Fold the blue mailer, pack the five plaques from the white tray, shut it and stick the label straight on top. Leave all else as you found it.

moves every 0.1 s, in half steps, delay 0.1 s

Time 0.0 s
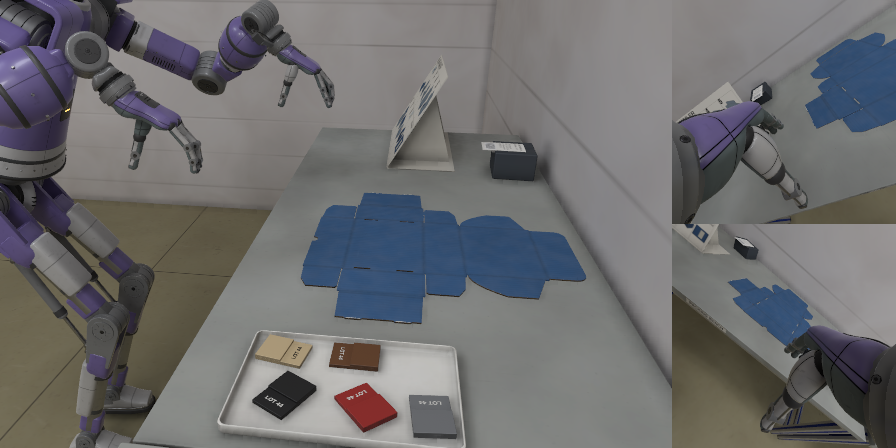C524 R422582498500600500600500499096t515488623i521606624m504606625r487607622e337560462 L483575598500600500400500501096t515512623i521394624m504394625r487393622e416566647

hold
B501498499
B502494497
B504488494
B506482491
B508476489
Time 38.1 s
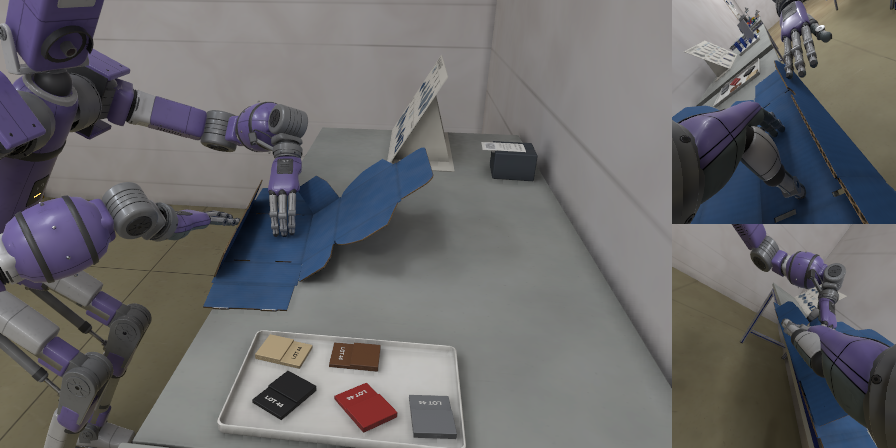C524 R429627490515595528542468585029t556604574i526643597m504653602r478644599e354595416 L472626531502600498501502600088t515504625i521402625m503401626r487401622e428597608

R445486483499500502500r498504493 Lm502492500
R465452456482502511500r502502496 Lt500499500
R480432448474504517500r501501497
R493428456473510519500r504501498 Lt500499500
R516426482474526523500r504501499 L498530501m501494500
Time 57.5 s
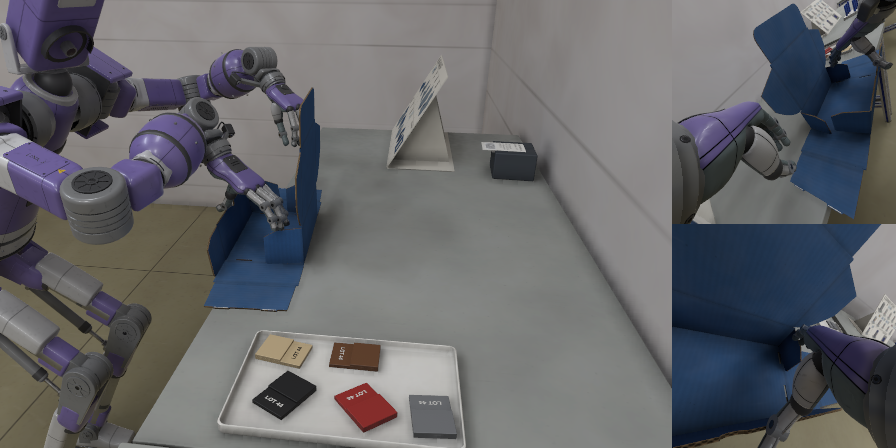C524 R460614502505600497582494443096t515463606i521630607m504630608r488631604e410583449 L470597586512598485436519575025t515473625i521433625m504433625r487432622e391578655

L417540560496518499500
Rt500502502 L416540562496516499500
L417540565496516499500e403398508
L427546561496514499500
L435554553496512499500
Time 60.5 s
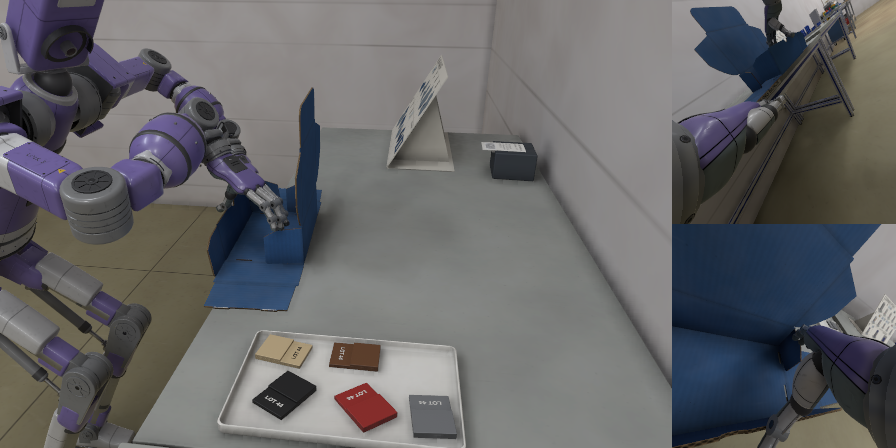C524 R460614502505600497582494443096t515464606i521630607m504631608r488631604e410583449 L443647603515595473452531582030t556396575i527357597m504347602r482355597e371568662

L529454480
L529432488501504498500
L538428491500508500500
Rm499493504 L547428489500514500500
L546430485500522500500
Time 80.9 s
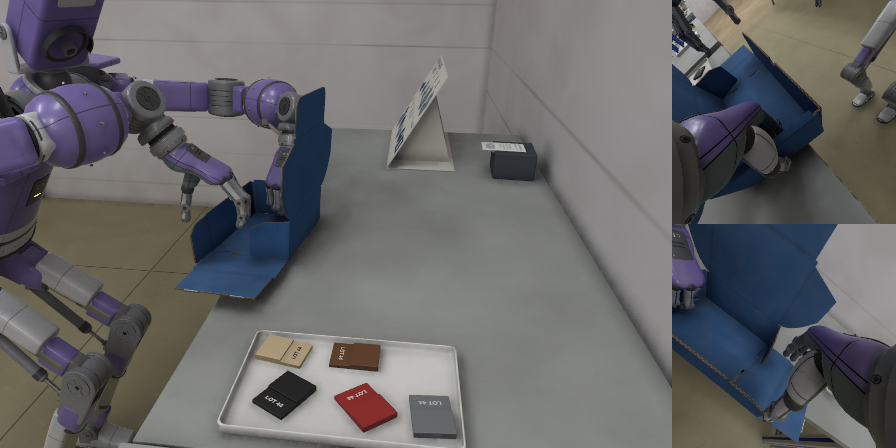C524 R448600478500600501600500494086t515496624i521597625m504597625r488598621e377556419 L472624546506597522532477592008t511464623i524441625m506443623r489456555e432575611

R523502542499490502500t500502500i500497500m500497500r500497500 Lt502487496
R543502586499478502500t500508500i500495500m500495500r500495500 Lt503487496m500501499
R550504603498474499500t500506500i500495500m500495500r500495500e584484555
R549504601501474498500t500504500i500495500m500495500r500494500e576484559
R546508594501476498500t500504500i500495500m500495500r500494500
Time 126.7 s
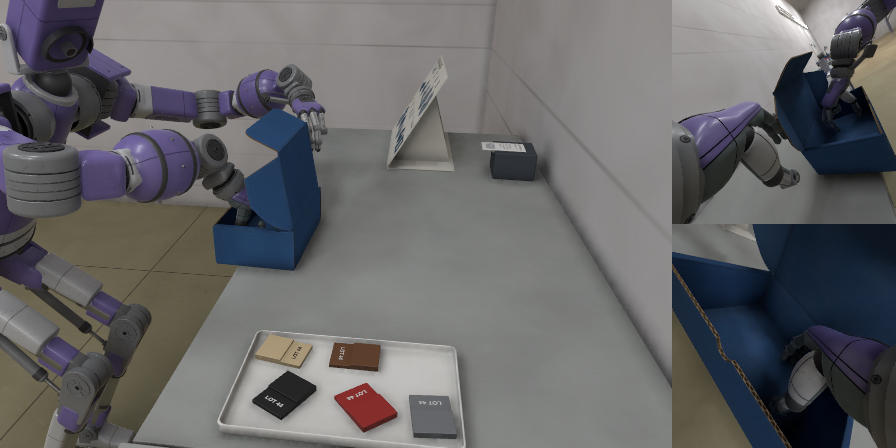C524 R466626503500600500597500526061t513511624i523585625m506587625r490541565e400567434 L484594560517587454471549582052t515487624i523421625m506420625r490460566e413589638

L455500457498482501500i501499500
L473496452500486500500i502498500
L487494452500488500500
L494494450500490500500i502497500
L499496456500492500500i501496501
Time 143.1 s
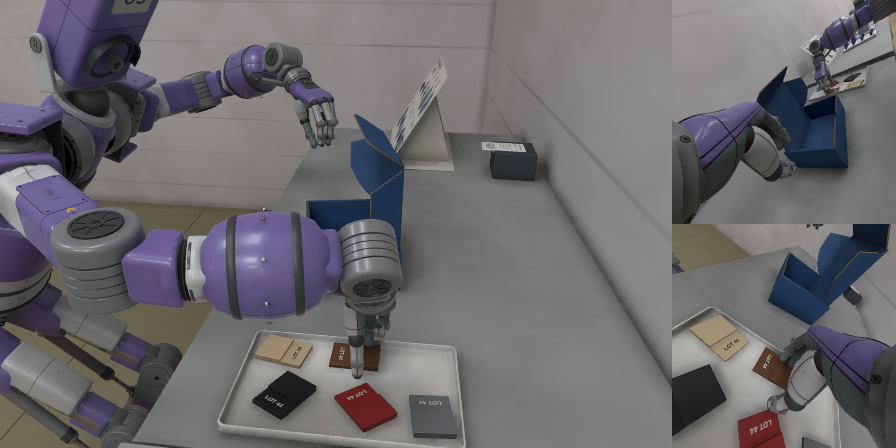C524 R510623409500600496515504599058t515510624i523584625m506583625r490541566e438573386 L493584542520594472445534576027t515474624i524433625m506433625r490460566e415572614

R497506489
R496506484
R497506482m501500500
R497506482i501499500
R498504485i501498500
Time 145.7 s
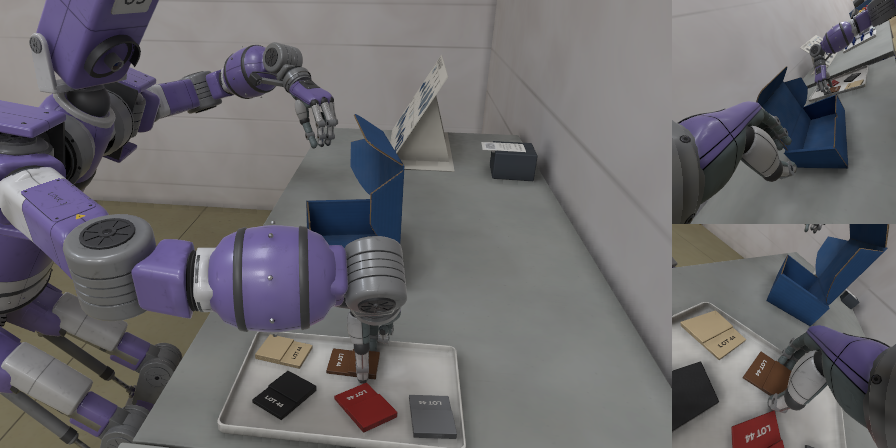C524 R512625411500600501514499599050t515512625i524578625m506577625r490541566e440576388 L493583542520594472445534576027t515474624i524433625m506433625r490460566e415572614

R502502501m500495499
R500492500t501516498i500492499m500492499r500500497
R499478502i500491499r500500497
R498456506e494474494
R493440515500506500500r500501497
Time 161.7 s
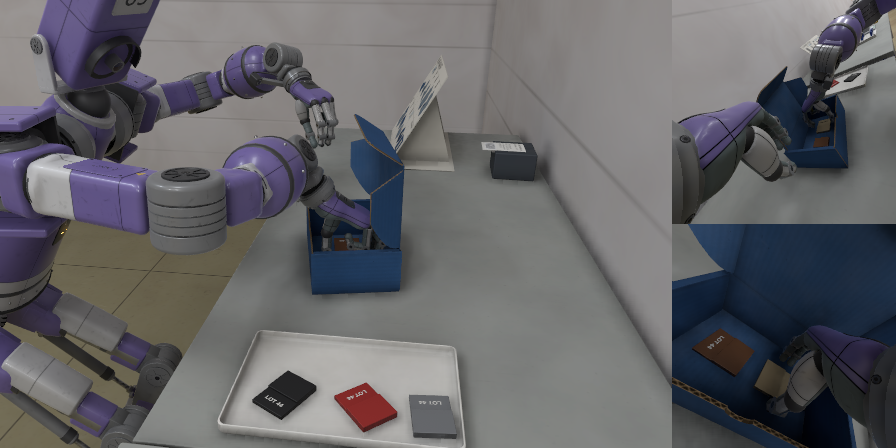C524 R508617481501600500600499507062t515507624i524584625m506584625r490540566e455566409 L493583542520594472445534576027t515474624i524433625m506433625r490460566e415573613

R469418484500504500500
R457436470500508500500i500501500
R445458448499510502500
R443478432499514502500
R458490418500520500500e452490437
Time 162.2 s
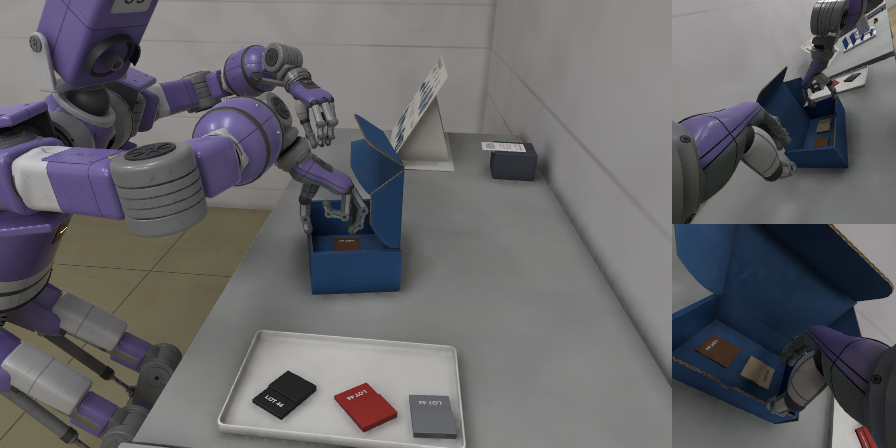C524 R496602471501600500600499499062t515508624i524585625m507585625r490540566e448558398 L493583542520594472445534576027t515474624i524433625m506433625r490460566e414572614

R478494408500522500500
R490500396499524502500
R496504396499524502500
R494510398499524502500
R489514398498524501500e436510449
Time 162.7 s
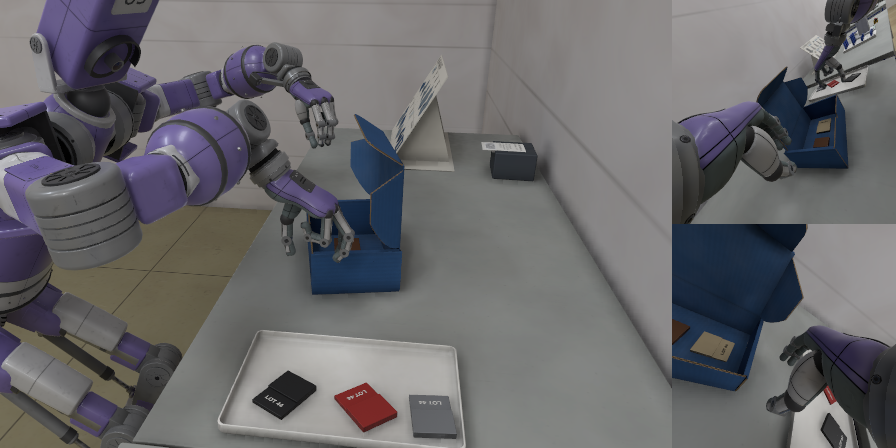C524 R492603440501600500597499475062t515508624i524585625m507585625r490540566e432560382 L493583542520594472445534576027t515474624i524433625m506433625r490460566e415572614

R483516399498524499500e434506457
R479518399500524500500
R478518401500524500500
R479520397499524502500
R479520399499524502500
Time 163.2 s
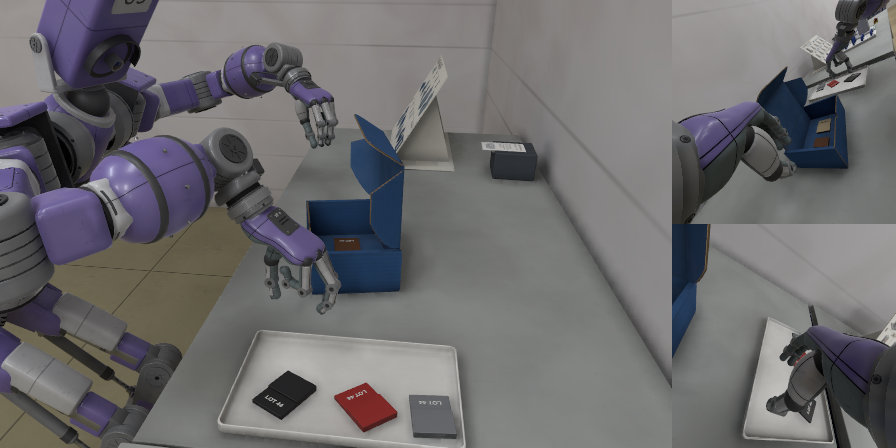C524 R487608413500600500589500454062t515508624i524585625m507585625r490540566e413563371 L493583542520594472445534576027t515474624i524433625m506433625r490460566e415572614

R477520397498524499500
R477518403498524499500
R482514417500520500500
R490510445500514500500
R494506473
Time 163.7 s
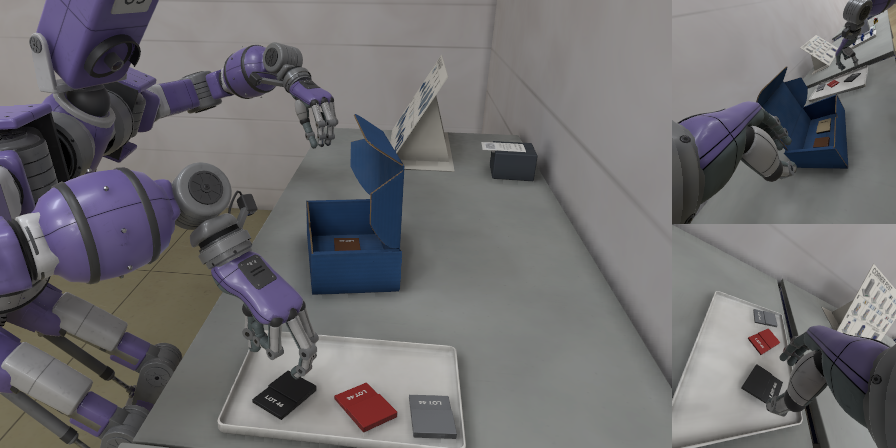C524 R482612392501600500579499439062t515508624i524585625m507585625r490540566e398566366 L493583542520594472445534576027t515474624i524433625m506433625r490460566e415572614

R498502493
hold
hold
R510520514
R520538525498500499500
R520542525
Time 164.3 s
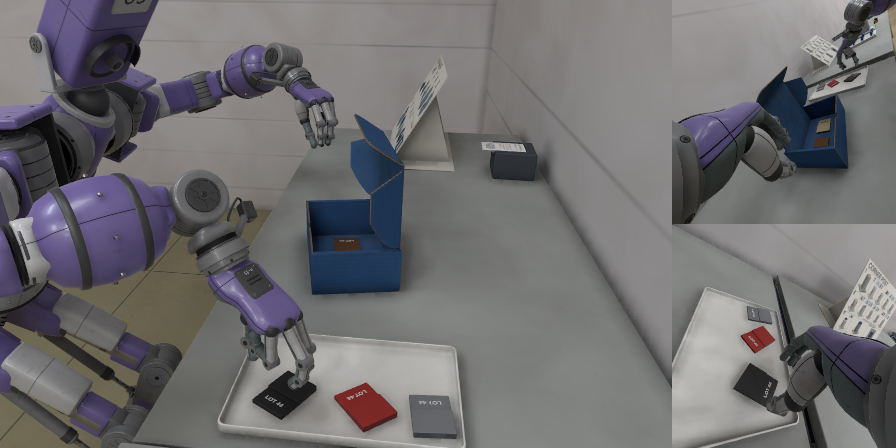C524 R483615393501600500579499439062t515508624i524585625m507585625r490540566e401567367 L493583542520594472445534576027t515474624i524433625m506433625r490460566e415572614

R515540519
R509536511
R503530505
R499520502e506496502
R500512500t500503500i500497500m500497500
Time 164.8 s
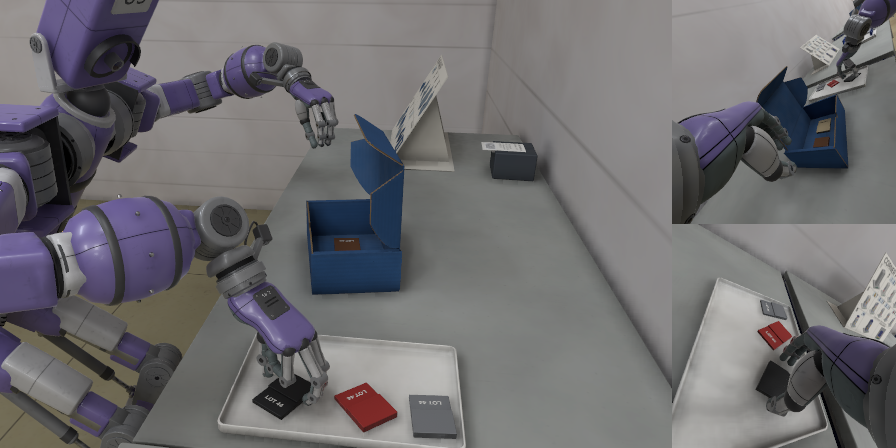C524 R486625396501600499579499439062t515508624i524585625m507585625r490540566e405568368 L493583542520594472445534576027t515474624i524433625m506433625r490460566e415572614

R502504501t500509500i500492500m500492500
R500504500t500512500i500488500m500488500
Rt500512500i500489500m500489500
Rt500501500i500498500m500499500
Rt500505499i499499499m500500499
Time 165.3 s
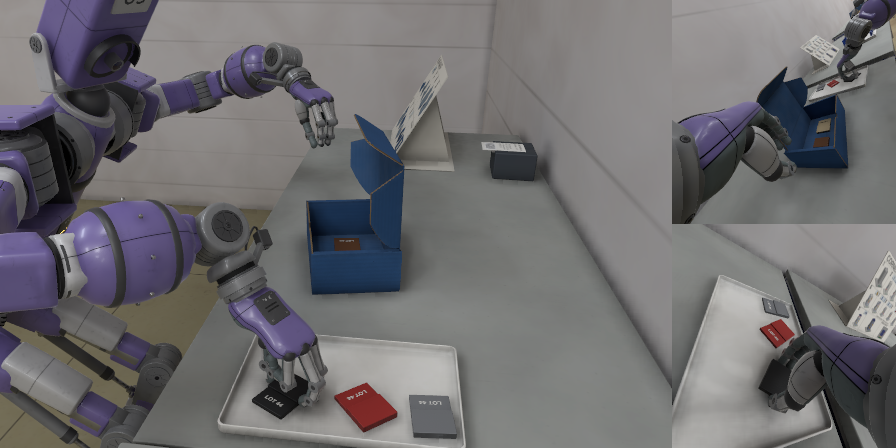C524 R487625397501600499579499439049t515512625i524576626m507577625r490540566e405568368 L493583542520594472445534576027t515474624i524433625m506433625r490460566e415572614

Rt501512499i499497499m500498499r500500497
Rt501516498i499494499m499494499
R499502498r500500497
R499492498t501516498i500492499m500493498r500500497
R500478500m500492498
R502454507r500500497
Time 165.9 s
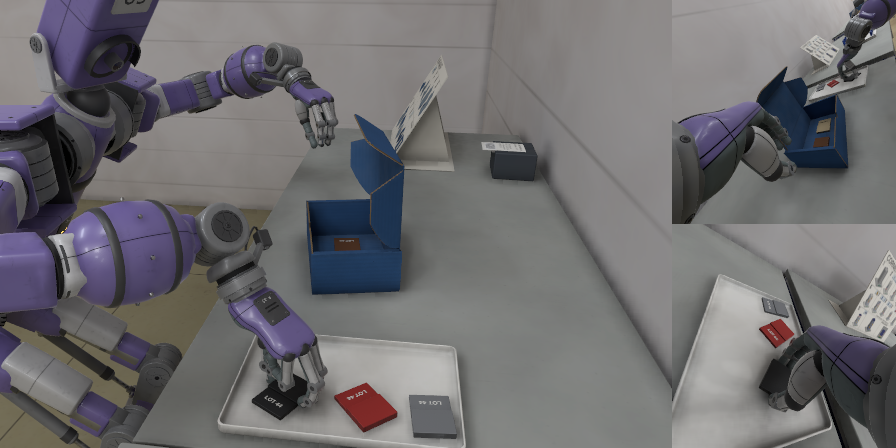C524 R486624396501600499579499439048t515514624i524576625m506576625r490540561e405568368 L493583542520594472445534576027t515474624i524433625m506433625r490460566e415572614

R505438518500498500500r500501497
R512446550500490500500
R521460582500484500500
R528468601499482502500i499492499r500501498
R528470607499480502500e579476535
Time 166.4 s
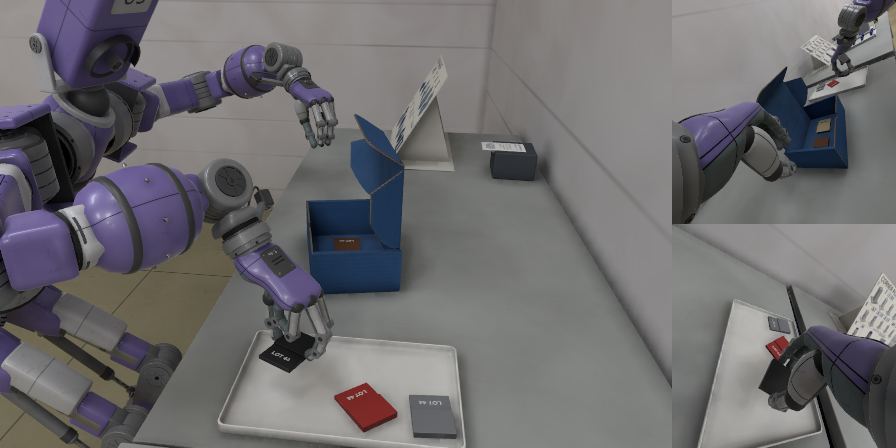C524 R490611410501600499584499446047t515514624i524576625m506576625r490541558e416565372 L493583542520594472445534576027t515474624i524433625m506433625r490460566e415572614

R526474606500480500500
R526474606501480498500r500501499
R526474606500478500500
R525474608500478500500e569478555
R515482607502480501500e563478559
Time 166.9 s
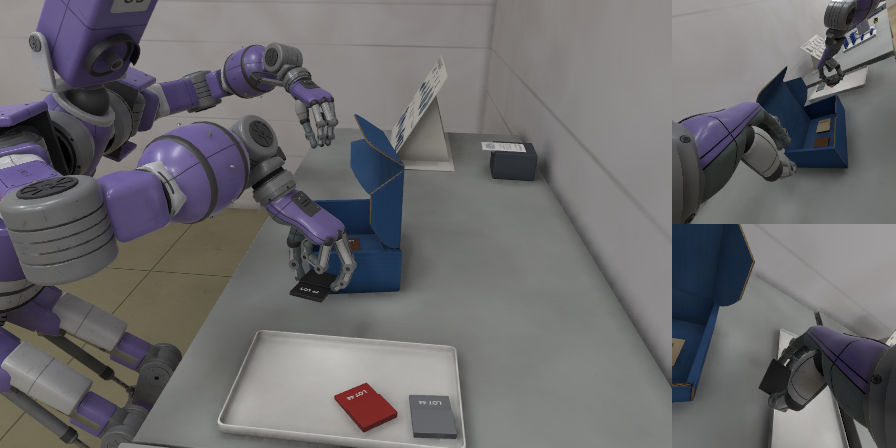C524 R498603442501600499594499465047t515514624i524576625m506576625r490543556e437559385 L493583542520594472445534576027t515474624i524433625m506433625r490460566e414572614

R506488609502478501500e557484559
R501494611500478500500e557492566
R499498611501478498500e551492566
R504502610501478498500e549494574
R510502612500478500500e545496577
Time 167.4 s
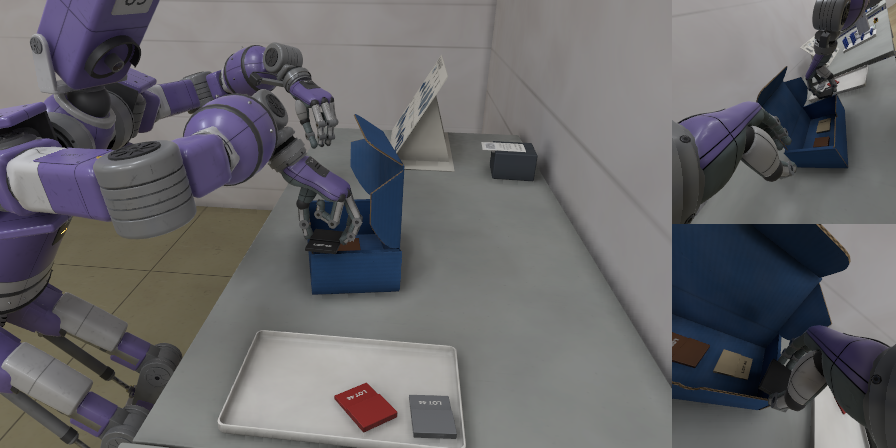C524 R498601470501600499599499483047t515514624i524576625m506576625r490543556e452556404 L493584542520594472445534576027t515474624i524433625m506433625r490460566e415573613

R515502614502478501500e543498586
R518504610502478501500e536502586
R518504606501480498500e529502582
R515502593501482498500e521504574
R511500560502488499500e513506548
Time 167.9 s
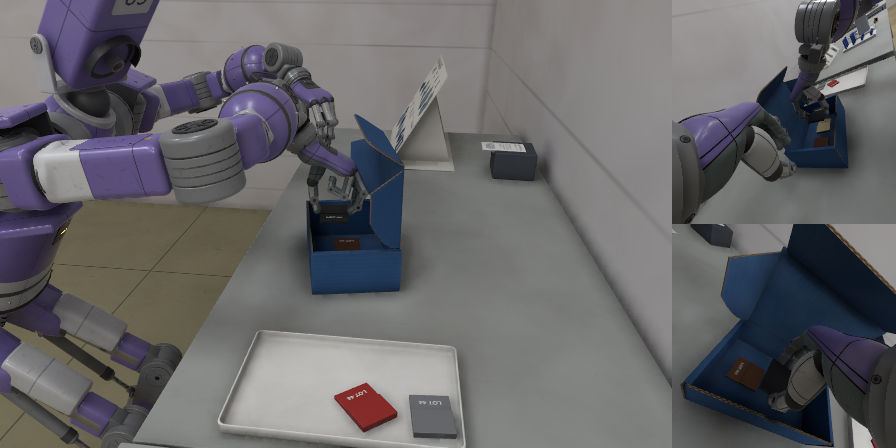C524 R502602500501600499600499503047t515514624i524576625m506576625r490543556e461556427 L493584542520594472445534576027t515474624i524433625m506433625r490460566e415573613

R506500527502494499500e504502520
hold
R502500501
hold
R500500500
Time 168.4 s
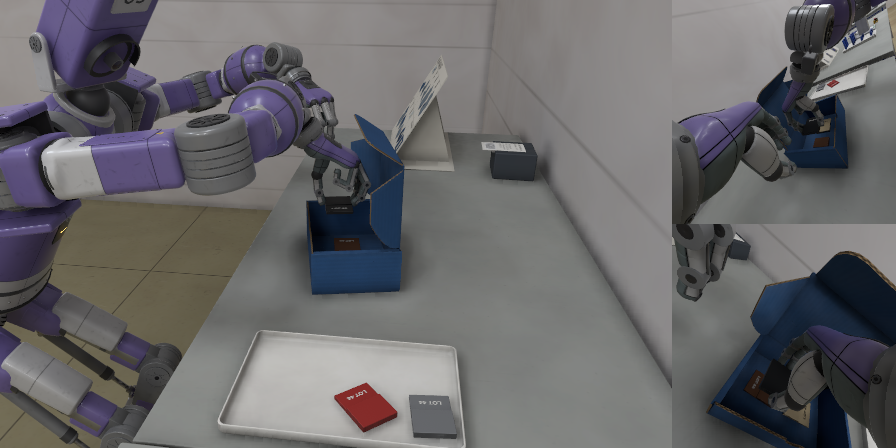C524 R504602506501600500600499507047t515514624i524576625m506576625r490543556e461556430 L493584542520594472445534576027t515474624i524433625m506433625r490460566e415572614

R500506500
R510536501
R519568500
R516578501
R510570501e504534507
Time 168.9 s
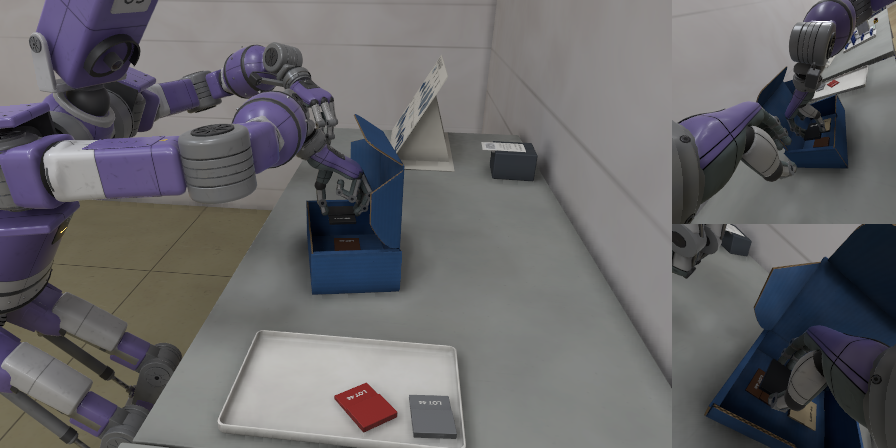C524 R506612506501600500600499507047t515514624i524576625m506576625r490543556e462563430 L493583542520594472445534576027t515474624i524433625m506433625r490460566e415572614

R506552500
R502532499
R500520500
R500512500t500512499i499494500m500495499
R500506500t500504500i500498500m500498500
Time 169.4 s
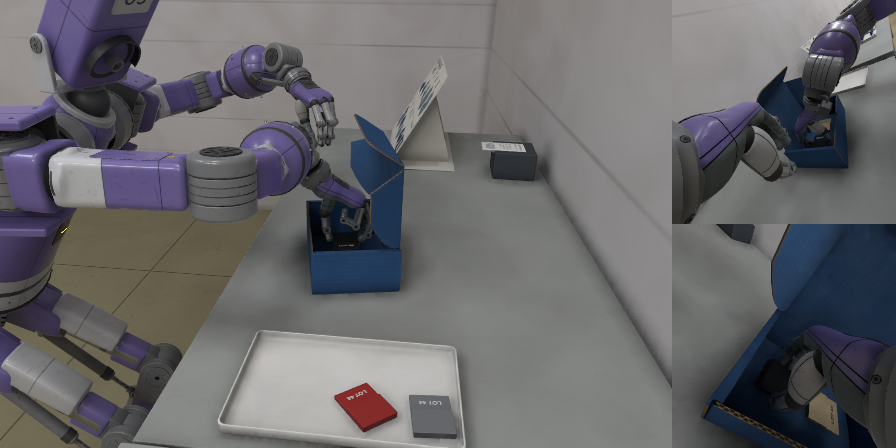C524 R507623506501600500600499507047t515514624i524576625m506576625r490543556e462568431 L493583542520594472445534576027t515474624i524433625m506433625r490460566e415572614

Rt500499500i500501500m500501500
Rt500499500
Rt500498500i500502500m500502500
Rt500498500i500502500m500502500
Rt500496500i500506500m500506500r500499502
Rt500498500r500499505
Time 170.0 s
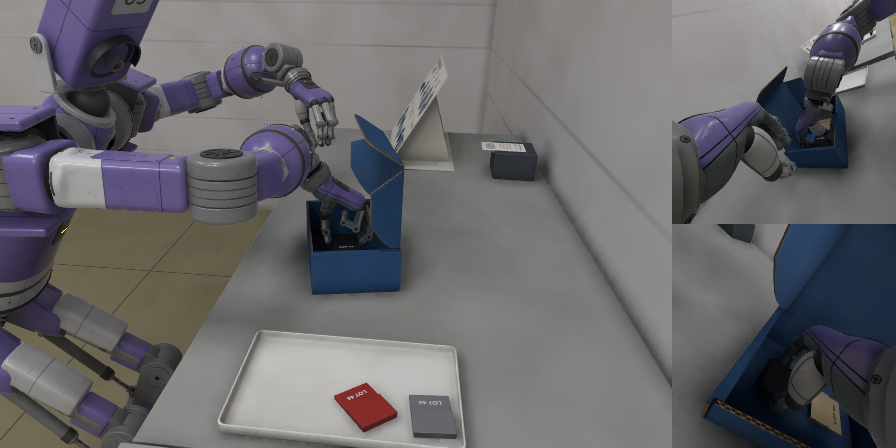C524 R507624506501600500600499507055t515510624i524580626m506580625r490543556e462568431 L493583542520594472445534576027t515474624i524433625m506433625r490460566e415572614

Rr500499505
Rr500499506
R500496500r500499505
R500482500r500499504
R498462499
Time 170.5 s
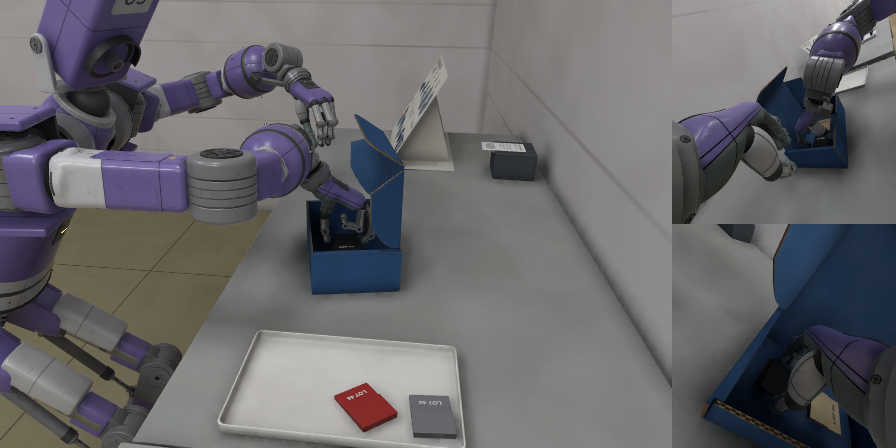C524 R507622506501600500600499507060t515509624i524584626m506584625r490541565e462567431 L493583542520594472445534576027t515474624i524433625m506433625r490460566e415572614

R490434497e497458495
R482416490t500499500i500502500m500502500r500500501
R475428467500496500500
R472452441499492502500i500501500
R470472415499492502500
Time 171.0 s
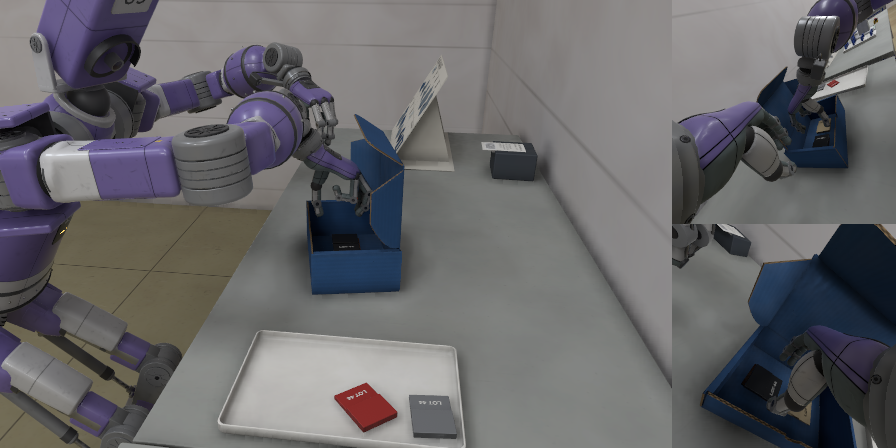C524 R501604496502600500599498511062t515508624i524585626m506585625r490540566e460558422 L493583542520594472445534576027t515474624i524433625m506433625r490460566e415572614

R467488402499490502500e458494397
R468492400500490500500e450498399
R469492396498490499500e439502398
R476494394499490502500e433506406
R484498395499488502500e425512410
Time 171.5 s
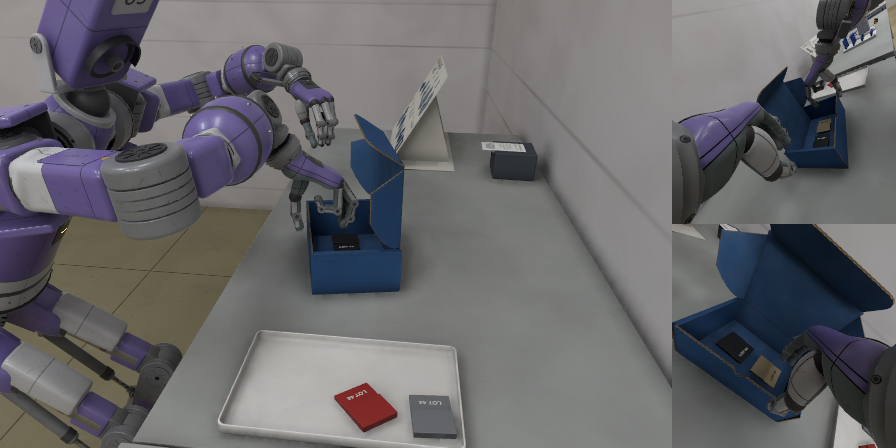C524 R494601471502600500598498519062t515508624i524585626m506585625r490540566e445558394 L493583542520594472445534576027t515474624i524433625m506433625r490460566e415572614

R495500394499488502500e424516422
R504502392499490502500e422516432
R514504393500490500500e425514444
R520508395500488500500e431514454
R524514394499488502500e442514465
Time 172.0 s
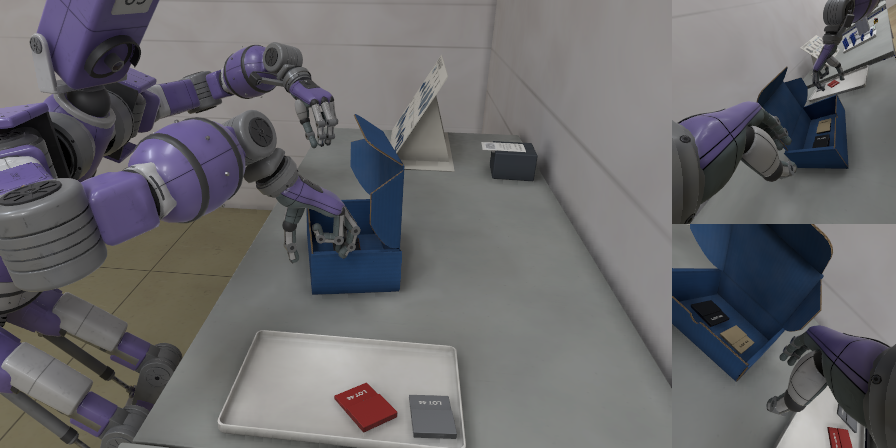C524 R496603439501600500595499531062t515508624i524585626m506585625r490540566e424562376 L493583542520594472445534576027t515474624i524433625m506433625r490460566e415573614

R527516399500490500500e451512475
R530518396500490500500
R529516398498490499500
R529516398498490499500
R530516396500488500500
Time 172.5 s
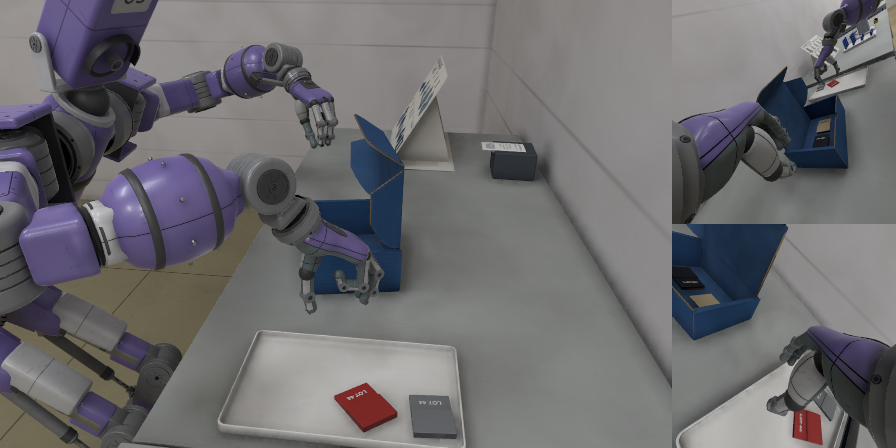C524 R504607414501600500592499539062t515508624i524585626m506586625r490540566e415565371 L493583542520594472445534576027t515474624i524433625m506433625r490460566e414572614

R529518398500488500500
R531518399498490499500
R529516404498490499500
R525514413498490499500e524498510
R516510442498494499500e519498508
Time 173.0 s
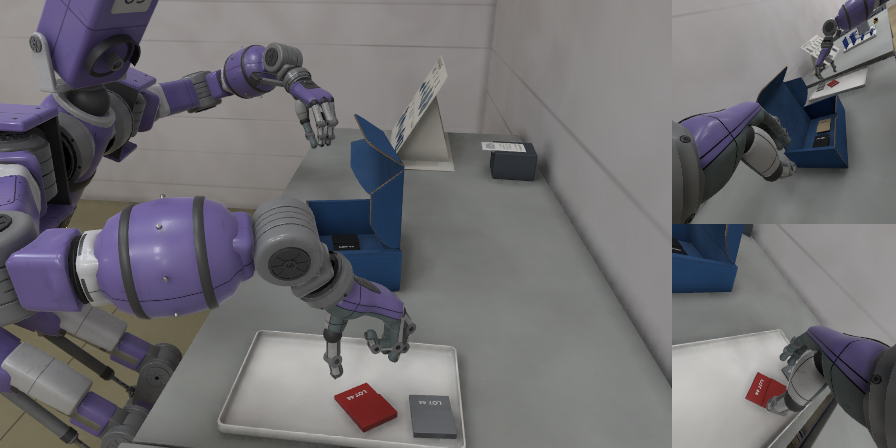C524 R512612385501600501587499549062t515508624i524585626m506585625r490540566e418567372 L493584542520594472445534576027t515474624i524433625m506433625r490460566e415572614

R508502473
R502502492
hold
hold
R500530506500498500500
R498556512500496500500
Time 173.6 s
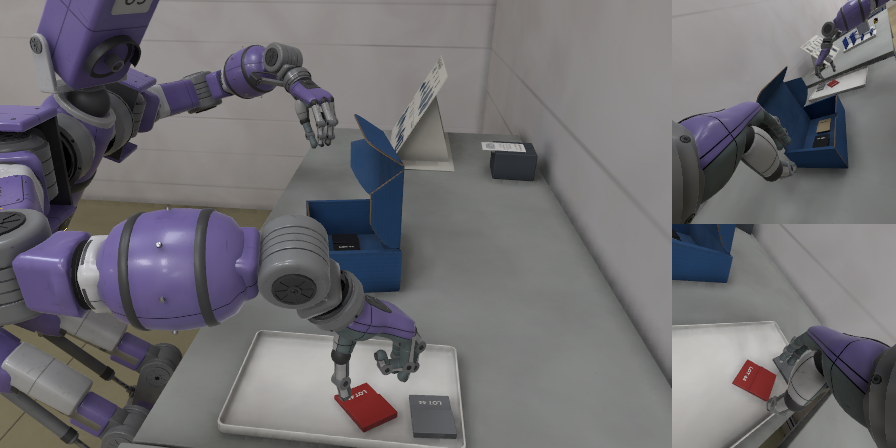C524 R513612384501600500587499549062t515508624i524585626m506586625r490540566e419568373 L493583542520594472445534576027t515474624i524433625m506433625r490460566e415572614

R499558510500496500500
R501544504
R499532502
R500520500
hold
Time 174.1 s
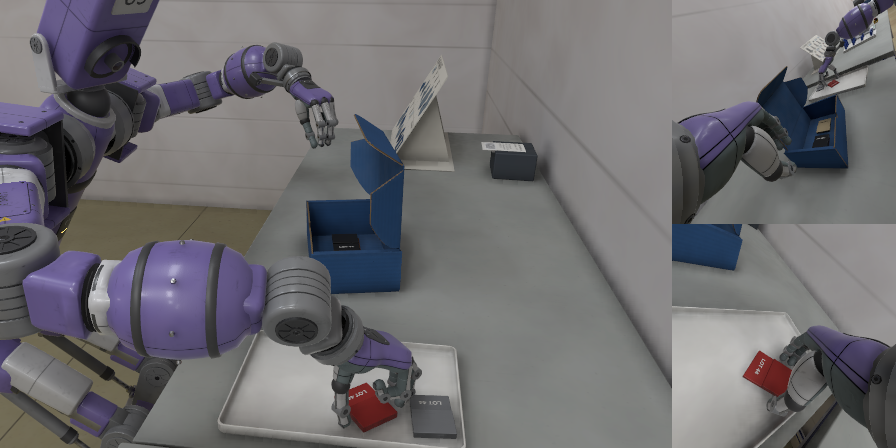C524 R512625386501600500586499551062t515508624i524585626m506586625r490540566e419572373 L493583542520594472445534576027t515474624i524433625m506433625r490460566e415572614

R500504500
hold
Rt500506500i500495500m500495500
Rt500512500i500489500m500489500
Ri500488500m500488500
Rt500512500i500494500m500493500
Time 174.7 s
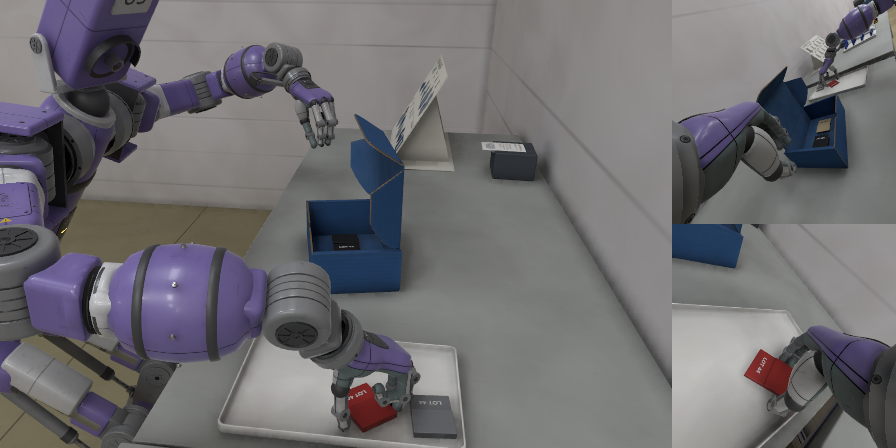C524 R512625386501600500586499551052t514512625i524578626m506578625r490540566e419572373 L493583542520594472445534576027t515474624i524433625m506433625r490460566e415572614

Rt501501500i500499500m499500500
Rt501507499i499497499m500498499r500500499
Rt501512499i499494499m500495499r500500497
Rt501516498i499493499m500494498
R500498500r500500497
R500488500t501517498i499493499m500494499r500500497
R499468502i499492499m500493499
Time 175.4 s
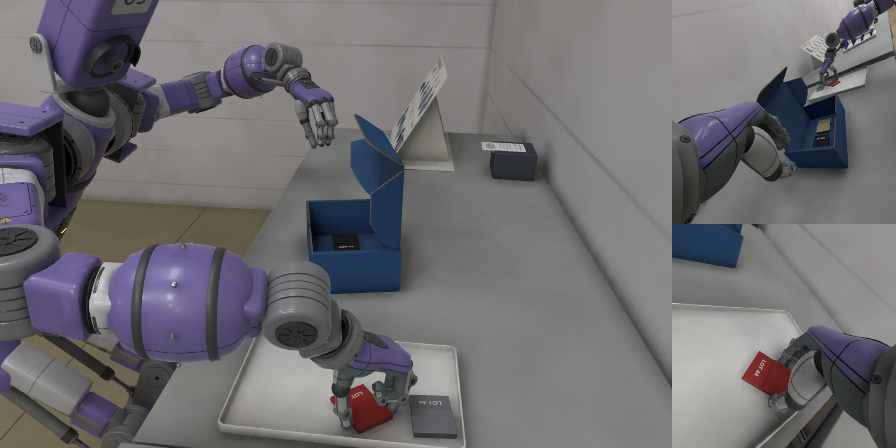C524 R512625386501600500586499551048t515513624i524576625m506576625r490541563e419572373 L493583542520594472445534576027t515474624i524433625m506433625r490460566e415572614

R498448506r500500497
R492446525502504499500e492476493
R484456554502508501500r500501497
R476466578500512500500
R473474594500514500500
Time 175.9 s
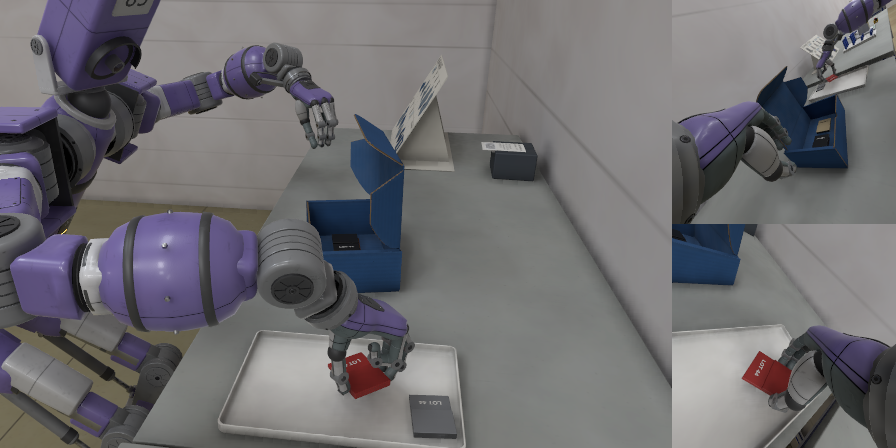C524 R510613394501600501588499548047t514513624i523576626m506576625r490541558e415567371 L493583542520594472445534576027t515474624i524433625m506433625r490460566e415573613

R471478600500514500500r500501498
R472480598500514500500
R472478598502514501500
R470480597502514501500e522484511
R469480599502514501500
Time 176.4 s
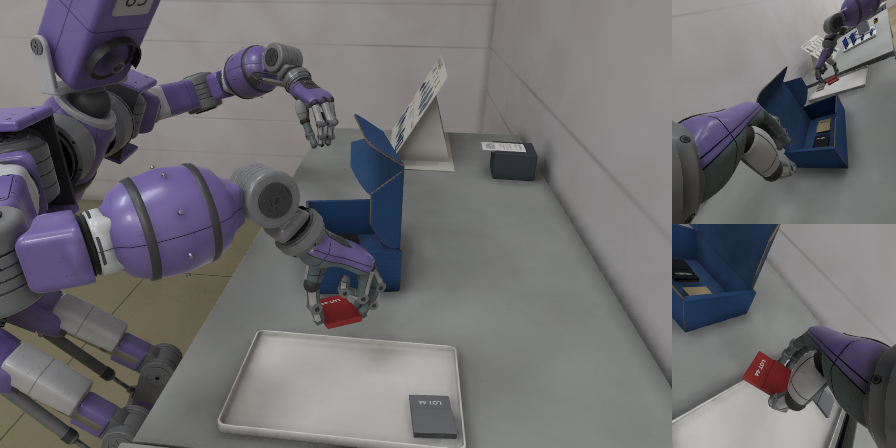C524 R502607421502600500594498535047t514513624i523576626m506576625r490542556e416565372 L493583542520594472445534576027t515474624i524433625m506433625r490460566e415572614

R471480600501514502500
R474482599501514502500
R478484600502514501500e558482535
R481488603500516500500e571478549
R487492603500516500500e576480559
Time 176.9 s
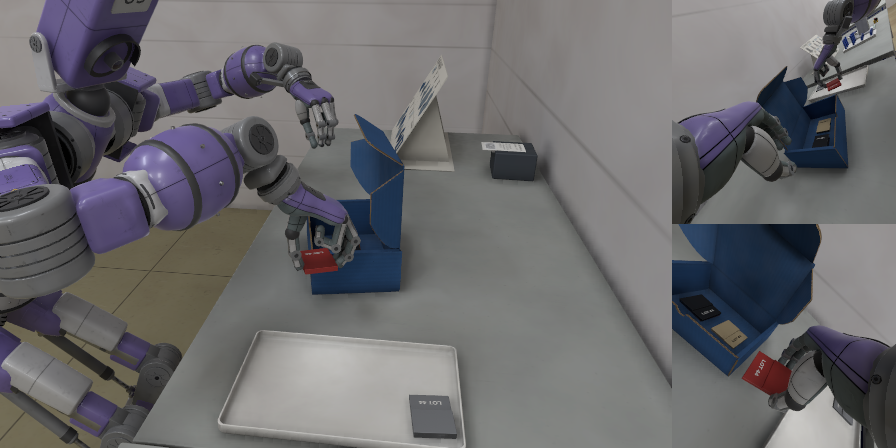C524 R494602448501600500598499522047t514513624i523576626m506576625r490542556e431560381 L493584542520594472445534576027t515474624i524433625m506433625r490460566e415573613

R500498601500514500500e579484570
R515504593500512500500e575488577
R538502581500510500500e566488579
R558504562500508500500
R554506542502506501500
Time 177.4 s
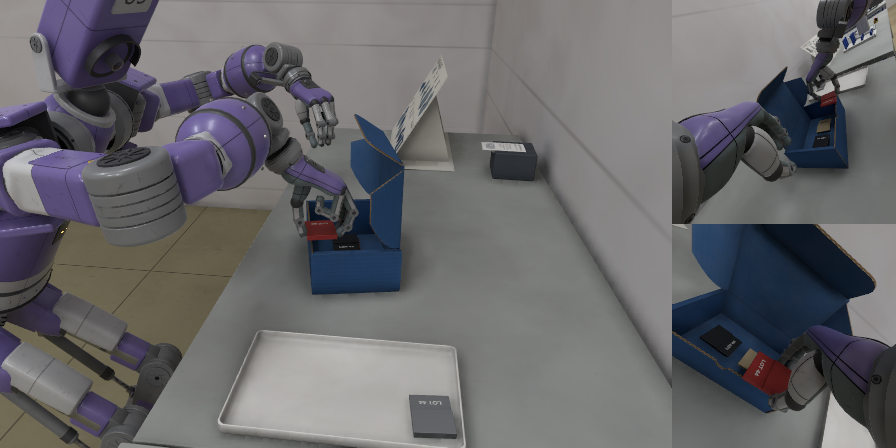C524 R501602474501600500600499509047t514513624i523576626m506576625r490542556e450557401 L493583542520594472445534576027t515474624i524433625m506433625r490460566e415572614

R535504521
R513500506
hold
hold
hold
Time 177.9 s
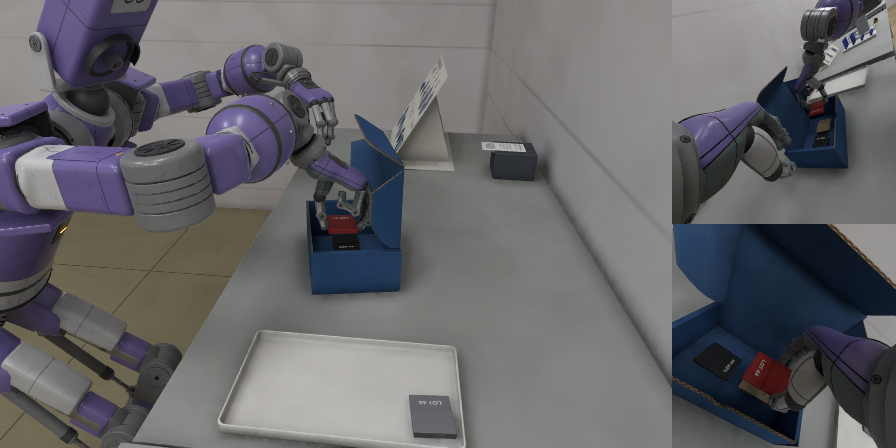C524 R505602478501600500600499508047t514513624i523576626m506576625r490542556e452558404 L493583542520594472445534576027t515474624i524433625m506433625r490460566e414572614

hold
hold
R512536502498502499500
R522570503
R520580502
R513570500e506532508
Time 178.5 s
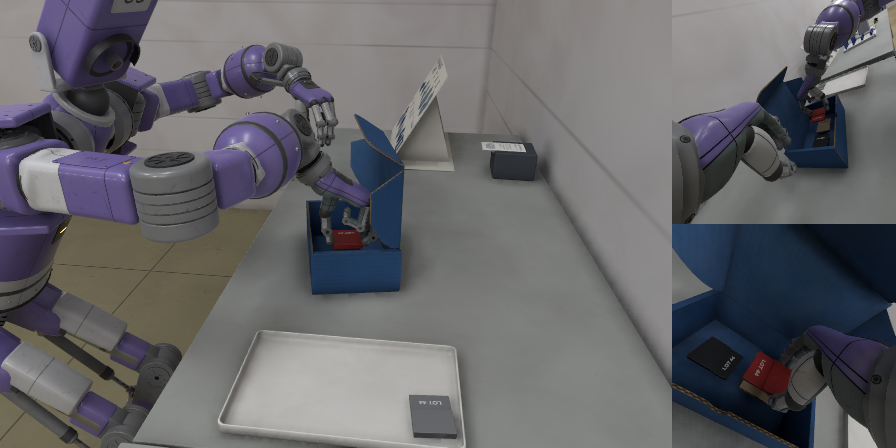C524 R509614478501600499600499507047t514513624i523576626m506576625r490542556e454564406 L493584542520594472445534576027t515474624i524433625m506433625r490460566e414572614

R504552499e503520503
R500534500
R500518500
R500510500t500512499i500494499m500494499r500501500
R500506500t500504500i500498500m500498500r500501500
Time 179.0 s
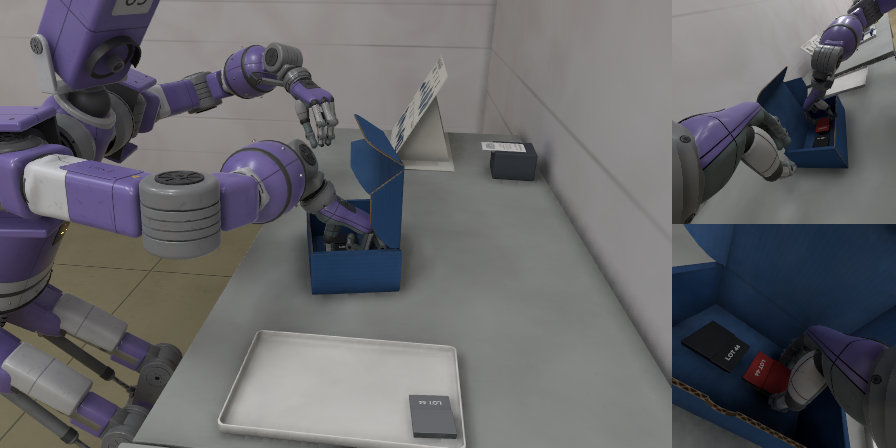C524 R509623478502600500600498507048t514513624i524576626m507576626r490543556e454568406 L493583542520594472445534576027t515474624i524433625m506433625r490460566e415573614

Rt500499500i500501500m500501500r500499500
Rt500499500i500502500m500501500r500499500
Rt500498500i500502500m500502500
Rt500498500i500502500m500503500
Rt501495500i500507500m500507500r500500502
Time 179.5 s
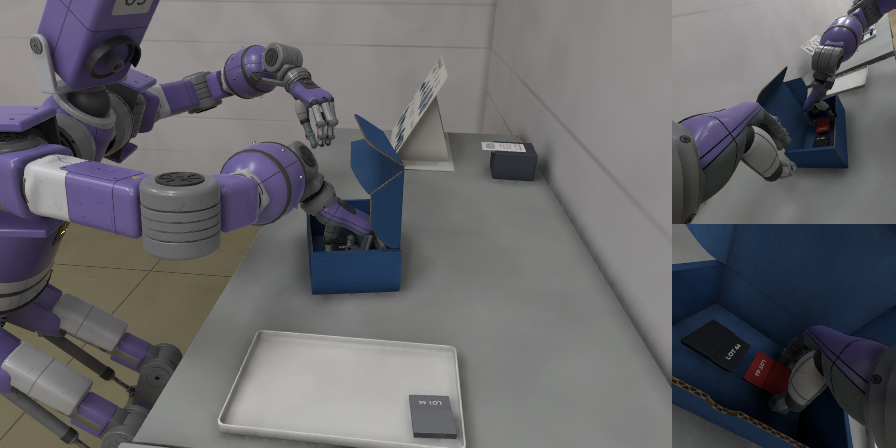C524 R509623478502600500600499507053t514511624i524578626m507578626r490542556e454568406 L493583542520594472445534576027t515474624i524433625m506433625r490460566e415573614

Rt501497500i500506500r500499505
Rt501500500r500499505
Rr500499506
R500498500r500499505
R500482500
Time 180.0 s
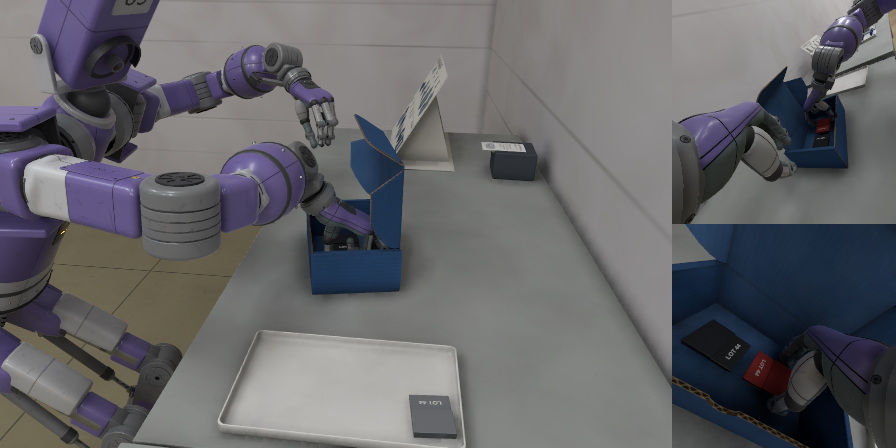C524 R509623478501600500600499507060t515509624i524584626m507584626r490540564e454568406 L493583542520594472445534576027t515474624i524433625m506433625r490460566e415573614

R498460499r500500502
R490434499r500500501
R476418495t500501500m500499500e491456489
R457424483500502500500i500499500e480452475
R439446467
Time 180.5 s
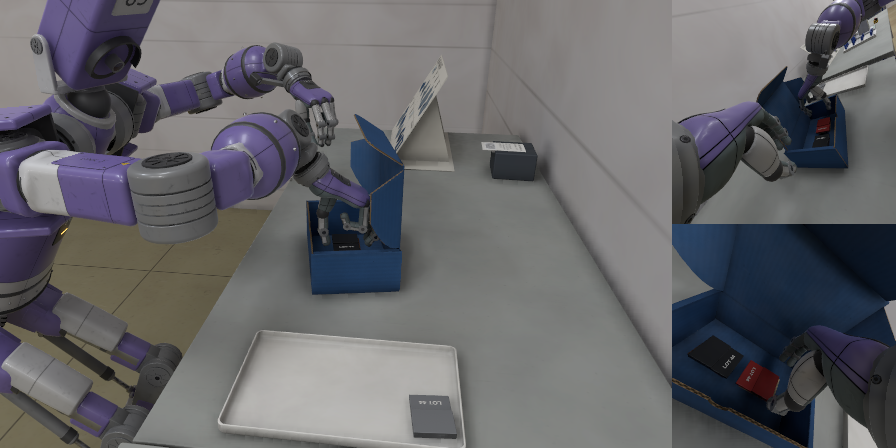C524 R502605475502600500600498506059t515510624i524584626m507584626r490540566e452559403 L493583542520594472445534576027t515474624i524433625m506433625r490460566e415572614

R439466448
R448484430499502502500
R471494410499504502500
R494498398499504502500
R513504395499504502500e431510437
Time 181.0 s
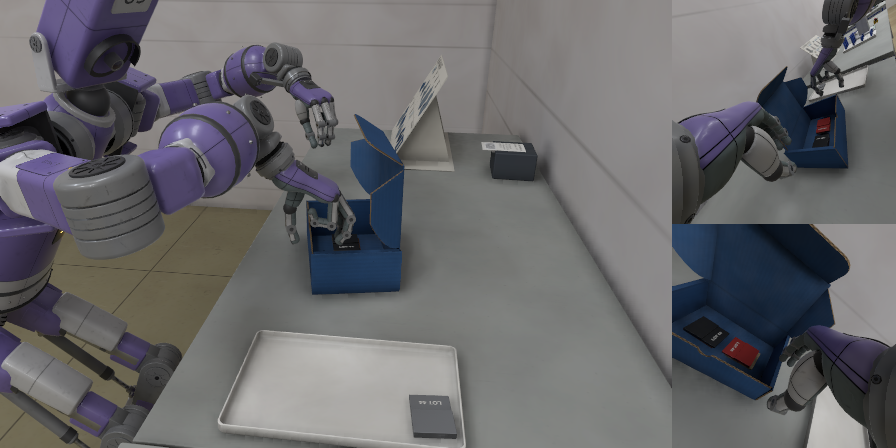C524 R494601456502600500600498504058t515510624i524583626m507583626r490540566e437559385 L493583542520594472445534576027t515474624i524433625m506433625r490460566e415572614

R526508395499504502500e439506452
R537510400500504500500
R546514403500504500500
R550514406500504500500
R552516407500504500500
